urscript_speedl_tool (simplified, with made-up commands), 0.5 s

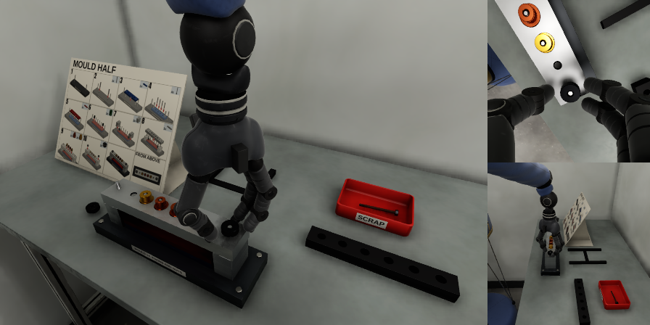R -26 307 309, 0 100 0, 86 0 51, 38, tips 0 -31 177, 15 29 178, -15 29 178. Base. Camera 435, 0 54 84, 100 1 0

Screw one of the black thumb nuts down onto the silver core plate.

speedl(in_tool([-0.001, 0.000, 0.006, 0.00, 0.00, -0.13]), a=5)
rq_move(248)
set_thumb([0.000, 0.024, -0.005])
set_index([0.000, -0.017, -0.003])
set_middle([0.000, -0.019, -0.003])
set_base([0.000, 0.000, 0.000])
